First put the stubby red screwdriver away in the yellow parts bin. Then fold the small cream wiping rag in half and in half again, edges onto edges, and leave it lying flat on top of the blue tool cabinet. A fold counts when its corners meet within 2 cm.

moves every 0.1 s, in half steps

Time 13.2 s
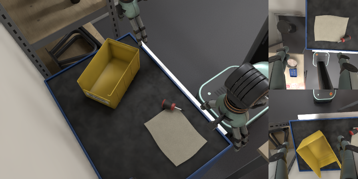C561 R480670410500600500556500417126t500425646i512574647m488574647e542639452 L547671311500600500444500583126t500575645i512426647m488426647e609640354

R503498502t500501500i500499500m500499500 L503498502t500499500i500501500m500501500
R510496490498506499500t500509500i500491500m500491500 L499496502500516500500t500491500i500509500m500509500
R519492472496518495500t500512500i500488500m500488500 L494492501497542501500t500488500i500512500m500512500
R531486454495528494500t500511500i500489500m500489500 L490488500496570502500t500489500i500511500m500511500
R538484444493536493500t500508499i500490499m500490499 L487488501494588501500t500492500i500511500m500511500
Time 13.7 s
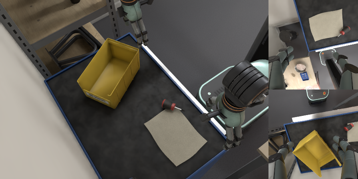C561 R484669403503600497544496410106t500438646i512561647m488561647e543638449 L545670311499600498476502597107t500563646i512439647m488439647e608638354

R546484432491542492500t500506500i500489500m500489500 L486486500494598501500t500493500i500511500m500511500
R553482422490548490500t500506500i500489500m500489500 L484484502494606501500t500494500i500511500m500511500
R556480415488550489500t500506500i500488500m500488500 L486484500494608501500t500494500i500511500m500511500
R554480413489552488500t500507500i500489500m500489500 L484486499494606501500t500494500i500511500m500511500
R552480412489552488500t500508500i500489500m500489500 L484486499494606501500t500493500i500511500m500511500
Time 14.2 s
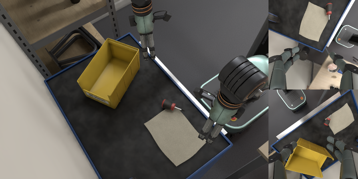C561 R497664380509599485500485401079t500447646i512544647m488544647e548633440 L540666311495600496565506576080t500553646i512456647m488456647e606635354

R552480412488550489500t500509500i500495500m500495500 L483484500496608499500t500492500i500511500m500511500
R552480417488548489500t500509500i500495500m500495500 L483484500494608498500t500491500i500512500m500512500
R548484426490544490500t500509500i500496500m500496500 L483484500492608497500t500491500i500505500m500505500
R538486441493536493500t500508500 L486486500491606496500t500491500i500505500m500505500
R530488453493528493500t500503499i500495499m500495499 L484484502491608496500t500490500i500504500m500504500
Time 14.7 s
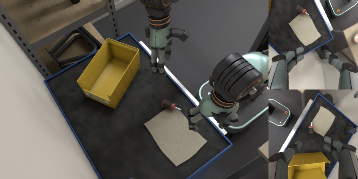C561 R509661360509596474461479410060t500460646i512537647m488537647e555629432 L535663310494600495599506488056t500540646i512467647m488467647e604629354

R520490470493518496500t500513498i500487498m500487498 L486486503492604497500t500500499i500502499m500502499
R510496490497510498500t500505500i500497500m500497500 L484484502492600497500t500491498i500510498m500510498
Rt500500501i500503501m500503501 L486488503493590496500t500495500i500501500m500501500
Rt500496501 L491488503495572497500t500495500
Ri500504500m500504500 L497492505496546499500t500495500i500502500m500502500
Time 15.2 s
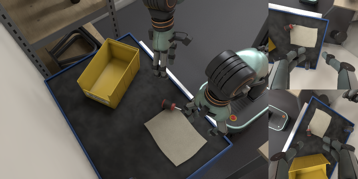C561 R510660357509595472455478413054t500464646i512535647m488535647e556628431 L531660309493600495563501422044t500532645i512471647m488471647e602622353

L502496504497522501500t500499500i500499500m500499500
hold
L503498502
hold
Li500499500m500499500
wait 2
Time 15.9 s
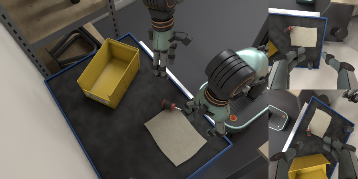C561 R510660357509595472455478413055t500463646i512536647m488536647e556628431 L531660309492600495558500419043t500531645i512471646m488471646e601622353

R505496506 L507496507
hold
R504496505 L505496506
hold
hold
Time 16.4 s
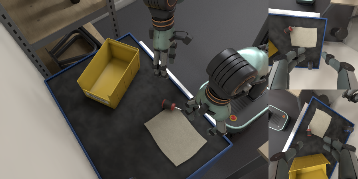C561 R510660357509595472455478413055t500463646i512536647m488536647e556628431 L531660310492600495559500419044t500531645i512470646m488470646e602623354

hold
R502502504 L505502503
R502512504e496508499 L505512503e498504499
R504526505e496522499 L505526503e497518498
R503540502e497532501 L502538504e498528499
R502546501e497536501 L502546504e498534499
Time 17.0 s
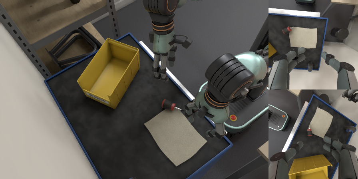C561 R510665358509595471455478413055t500463646i512536647m488536647e556633431 L532665310492600495559500419044t500531645i512470646m488470646e602628354

R503546502e497538501 L502546504e498534499
R502540504e497536501 L503540502e499532497
R502538504e496534499 L505538503e499532497
R502536504e496532499 L505536503e499532497
R502536504e496532499 L504536505e498530499
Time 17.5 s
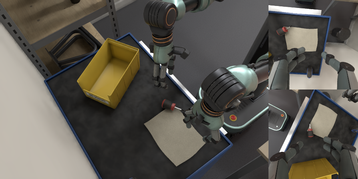C561 R510677357509595472455478413055t500463646i512536647m488536647e556644431 L532677310492600495558500419044t500531645i512470646m488470646e602639354

R502534504e496532499 L502534504e497528498
R502538504e496534499 L502538504e497530498
R502538504e496536499 L503538502e498532496
R503540502e496534499 L503538502e499534497
R503538502e496534499 L505538503e499532497
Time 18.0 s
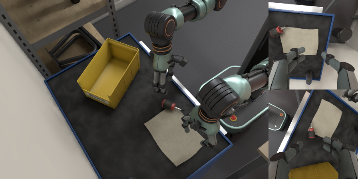C561 R510688358509595472455478413055t500463646i512536647m488536647e556655431 L531688310492600495559500419044t500531645i512470646m488470646e602650354

R503536502e496532499 L504538505e498530499
R502536504e496532499 L502536504e498530499
R502534504e496532499 L502534504e497528498
R502524504e494526498 L503522502e498522496
Re494512498 L503510502e498510496
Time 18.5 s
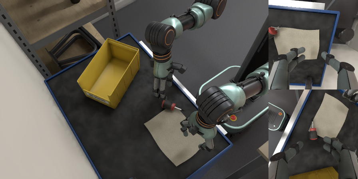C561 R510697358509595472455478413055t500463646i512536647m488536647e556665431 L532697310492600495559500419044t500531645i512470646m488470646e602659354

hold
hold
hold
hold
R504518498
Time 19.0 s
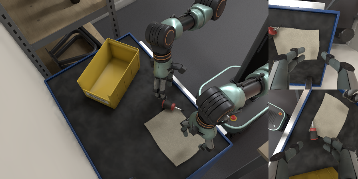C561 R510697358509595471455478413055t500463646i512536647m488536647e556666431 L532697310492600495558500419044t500531645i512470646m488470646e602660354

R506536492
R510546490
R508544488
R508540491499502502500
R507530493
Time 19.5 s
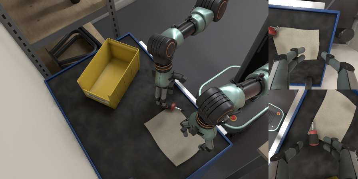C561 R512708354508595472455478413055t500463646i512536647m488536647e558668431 L532697309492600495559500419044t500531645i512470646m488470646e602660354

R506526495
R504524493500500500500
R504524493
R505520496
R504512501
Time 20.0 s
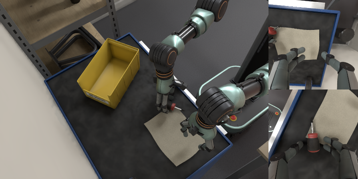C561 R512714352508596472455478414055t500463646i512536647m488536647e558667430 L531697310492600495559500419044t500531645i512470646m488470646e602660354

R505506503
hold
Rt500499500
Rt500504500i500496500m500496500
Rt500505500i500495500m500495500
Ri500495500m500495500
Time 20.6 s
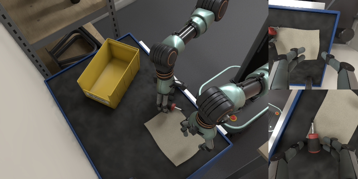C561 R513715352508596472455479413050t500466645i512533647m488533647e558667430 L532697310492600495558500419044t500531645i512470646m488470646e602660354

Rt500505500i500495500m500495500
Rt500505500i500495500m500495500
R502502501i500495500m500495500
Rt500504500i500495500m500495500
Rt500504500i500495500m500495500
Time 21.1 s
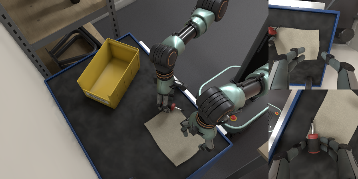C561 R513715352508596472455478414037t500472645i512526647m488526647e558667430 L532697310492600495559500419044t500531645i512470646m488470646e602660354

Rt500504500i500495500m500495500
Rt500504500i500495500m500495500
Rt500504500i500495500m500501500
Rt500500501i500499500m500499500
Rt500511497i500491497m500490497
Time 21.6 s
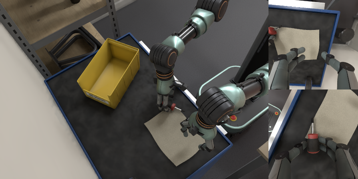C561 R513715352508596472455478414031t500475645i512522647m488524647e558667430 L532697310492600495559500419044t500531645i512470646m488470646e602660354

Rt500522491i500482493m500480493
Rt500530485i500476490m500475490
hold
Rt500529486i500476490m500474490
hold
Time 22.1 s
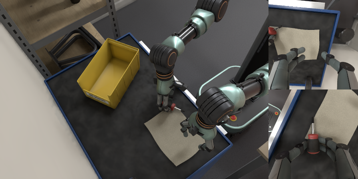C561 R513715352508596471455478414026t500478644i512521646m488522646e558667430 L532697310492600495559500419044t500531645i512470646m488470646e602660354

hold
R502486504
R503474507
R502464508
R499458512
R496454517
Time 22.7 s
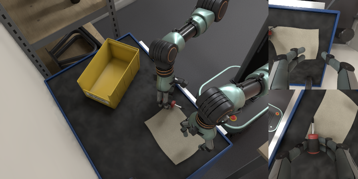C561 R512709353508595471455478414026t500478644i512521646m488522646e558667430 L531697310492600495559500419044t500531645i512470646m488470646e602660354

R495456518
R497472515
hold
hold
hold
hold
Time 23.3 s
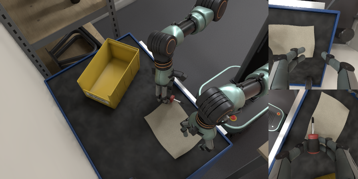C561 R511704355508595471455478414026t500478644i512521646m488522646e557667430 L531697310492600495559500419044t500531645i512470646m488470646e602660354

R507516507503500499500
R511532512507500497500
R512540511
R509534508504500498500
R507530507
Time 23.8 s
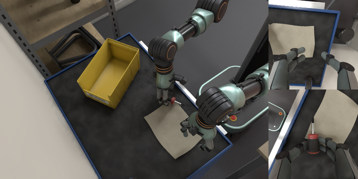C561 R513711356510596475454482413026t500478644i512521646m488522646e558669431 L531697310492600495559500419044t500531645i512470646m488470646e602660354

R503524507
R503516507
hold
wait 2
Rt500522491i500481493m500480493
R502494504t500508497i500493498m500493498
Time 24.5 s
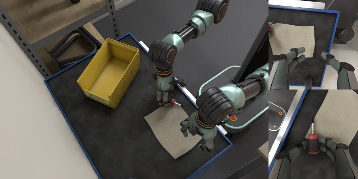C561 R513715357510596476454483413026t500478644i512521646m488522646e559670431 L532697310492600495559500419044t500531645i512470646m488470646e602660354

R498490506501500503500t500499500i500501500m500501500
R496486507t500498500i500502500m500502500
R496484509t500498500i500503500m500503500
R496484509t500497500i500504500m500504500
R500490507t500493500i500508500m500506500
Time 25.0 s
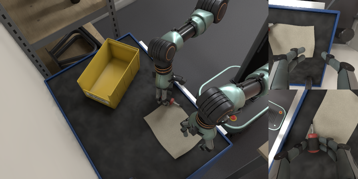C561 R512712358509597476455482413034t500474645i512524646m488525647e558670431 L532697310492600495559500419044t500531645i512470646m488470646e602660354

Rt500494501
hold
R502498504m500502500
hold
R496498509
R491500513
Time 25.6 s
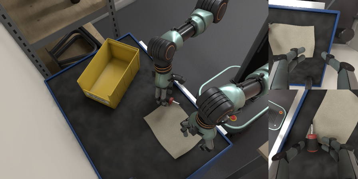C561 R511712358509597476455482413046t500468646i512531647m488531647e558670432 L532697310492600495559500419044t500531645i512470646m488470646e602660354

hold
R498500506
R502498504
hold
Rt500504500i500496500m500496500
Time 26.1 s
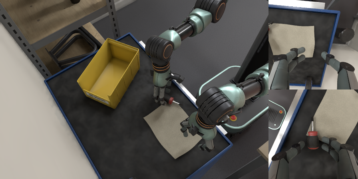C561 R510712359509597476455482413046t500468646i512531647m488531647e557670432 L532697310492600495559500419044t500531645i512470646m488470646e602660354

Rt500505500i500495500m500495500
Rt500505500i500495500m500495500
Rt500505500i500495500m500495500
Rt500505500i500495500m500495500
Rt500505500i500495500m500495500
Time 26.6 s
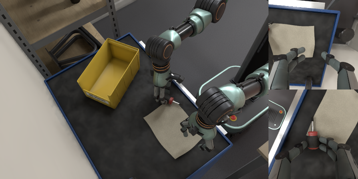C561 R510712359509597476455482413031t500476646i512523647m488524647e557670432 L531697310492600495559500419044t500531645i512470646m488470646e602660354

Rt500505500i500495500m500495500
Rt500500499i500495500m500500499
Ri500495500
Rt500504499i500499499m500497499
Rt500508498i500497498m500494499
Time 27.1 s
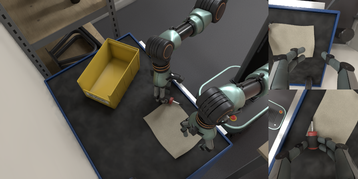C561 R510712359509597476455482413027t500477645i512520647m488523646e557670432 L532697310492600495559500419044t500531645i512470646m488470646e602660354

hold
Rt500506499i500497499
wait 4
Rm500494499
hold
hold
hold
Ri500498500
hold
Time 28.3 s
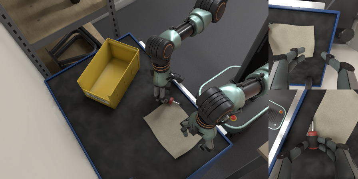C561 R510712359509597476455482413026t500478646i512519646m488522647e557670432 L532697310492600495559500419044t500531645i512470646m488470646e602660354

hold
hold
R502484504m500494498
R499468504
R494452508i500497499
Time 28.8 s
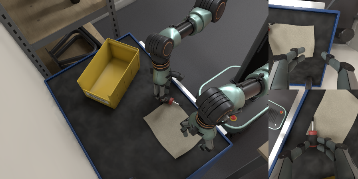C561 R510708360509597476455482413018t500483644i512518646m488517645e557669432 L531697310492600495559500419044t500531645i512470646m488470646e602660354

R494452513t500504499i500496499m500497500
R496466509t500504499i500496499m500497500
R504510501t500502501i500498501m500499501
Rt500501502i500498502m500498502
Rt500501501i500498501
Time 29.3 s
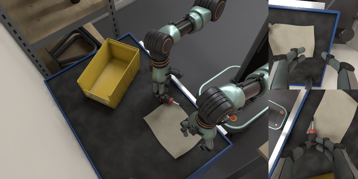C561 R509706360509597476454482413012t500486645i512514647m488515647e556668432 L532697310492600495559500419044t500531645i512470646m488470646e602660354

Rt500504500i500496500m500496500
Rt500505500i500494500m500494500
Rm500494500
Rt500504500i500495500m500495500
R502498504500502500500t500494500i500506500m500505500
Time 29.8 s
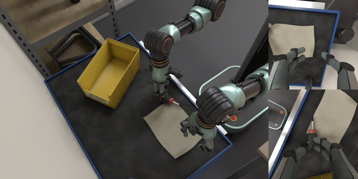C561 R509706360509597476454482413000t500492645i512508647m488508647e556668432 L532697310492600495559500419044t500531645i512470646m488470646e602660354

R502502508497508498500t500484500i500515500m500515500
R502508511495514497500t500476500i500523500m500523500
R503514507t500480500i500520500m500521500
R504516501498504499500
R505520496
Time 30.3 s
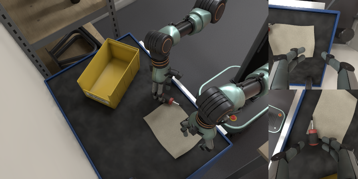C561 R509709361509596473448481417049t500466645i512532647m488533647e557672433 L531697310492600495559500419044t500531645i512470646m488470646e602660354

R505522496
R505520496
R505514496
R503508499
hold
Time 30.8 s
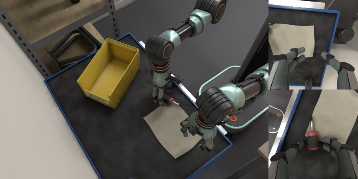C561 R510714359509596473448481417052t500465645i512534647m488534647e557672433 L531697310492600495559500419044t500531645i512470646m488470646e602660354

R502502504
hold
hold
hold
R504498501t500505500i500495500m500495500
hold
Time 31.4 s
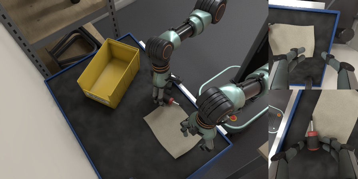C561 R510714359509596473448481417048t500467645i512532647m488532647e558673433 L531697310492600495559500419044t500531645i512470646m488470646e602660354

R504498501t500505500i500495500m500495500
R503498502t500505500i500494500m500494500
Rt500505500i500494500m500494500
Rt500505500i500494500m500494500
Rt500505500i500494500m500494500
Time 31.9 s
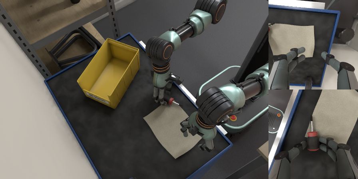C561 R510714359509596473448481417032t500475645i512524647m488524647e558672433 L532697310492600495559500419044t500531645i512470646m488470646e602660354

Rt500505500i500494500m500494500
Rt500502499i500498499m500498499
Rt500506498i500495498m500495498
Rt500512496i500491497m500491497
Rt500514496i500490497m500490497
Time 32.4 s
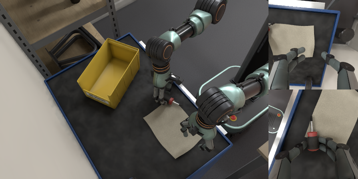C561 R510714359509596473448481417029t500476645i512522647m488523647e558673433 L531697310492600495559500419044t500531645i512470646m488470646e602660354

Ri500490497m500490497
Rt500513496m500489497
Ri500489497
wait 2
R502486504
R502470504
R497454508
R492444512
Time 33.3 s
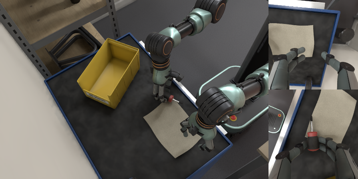C561 R510708359509596473448481417029t500476645i512522647m488522647e557671433 L532697310492600495559500419044t500531645i512470646m488470646e602660354

R492458512
R496478507
hold
hold
hold
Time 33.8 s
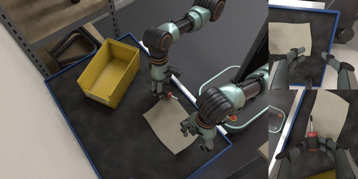C561 R508704360509596473448481417029t500476645i512522647m488522647e556669433 L531697310492600495559500419044t500531645i512470646m488470646e602660354

L498510521501500498500
L490524539503498495500
L483536554504498493500
L481538557504498493500
L483538556504498493500
